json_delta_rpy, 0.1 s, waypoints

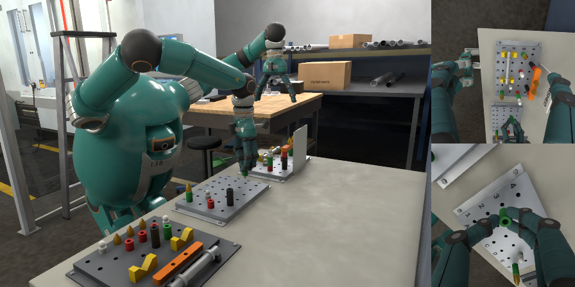R 471 0 71, 0 -1 -100, 87 -50 0, 7, tips 0 -13 145, 12 11 146, -12 12 147. L 417 333 226, 0 0 -100, 100 -1 0, 126, tips 0 75 145, 12 -74 147, -12 -74 147. Base. Camera 908 -757 390, -56 78 -27, 82 57 -4

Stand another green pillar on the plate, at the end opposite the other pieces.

{"right": {"position": {"x": 0.2, "y": 5.5, "z": -6.9}, "rotation": {"roll": 0.3, "pitch": -0.2, "yaw": -0.1}, "grip": 0.00, "thumb": {"thumb_x": 0.0, "thumb_y": 7.7, "thumb_z": -2.9}, "index": {"index_x": 0.0, "index_y": -5.5, "index_z": -2.0}, "middle": {"middle_x": 0.0, "middle_y": -7.1, "middle_z": -2.6}}, "left": {"position": {"x": -0.4, "y": -0.6, "z": 0.6}}, "base": {"forward": 0.1, "left": 0.4, "turn_left": 0.0}}
